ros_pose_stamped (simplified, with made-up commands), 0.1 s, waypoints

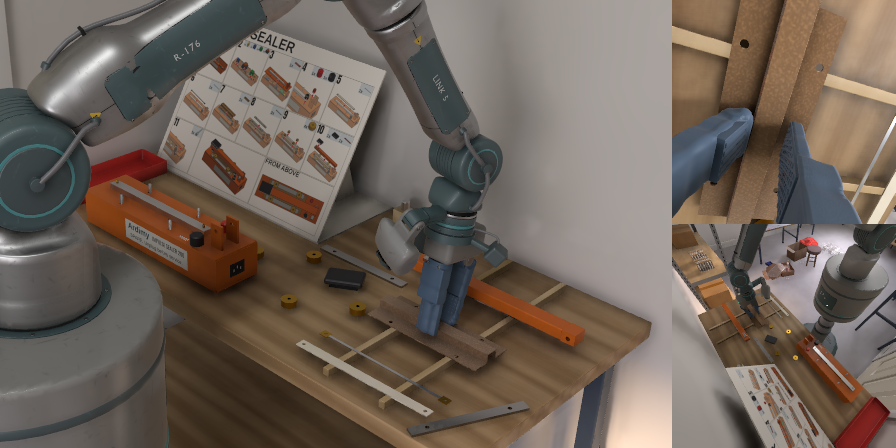R 559 -127 34, -17 -2 -98, -98 -12 17, 26. Base. Camera -418 -1043 895, 58 67 -47, 77 -64 4
pose: {position: {x: 0.5591, y: -0.1268, z: 0.0335}, orientation: {x: 0.745, y: -0.661, z: -0.060, w: 0.064}}
gripper: {position: 0.0263}
base: {forward: 0.0000, left: 0.0000, turn_left: 0.000}

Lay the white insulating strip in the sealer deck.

pose: {position: {x: 0.5464, y: -0.1283, z: 0.0506}, orientation: {x: 0.743, y: -0.664, z: -0.058, w: 0.066}}
base: {forward: -0.0001, left: 0.0002, turn_left: 0.001}
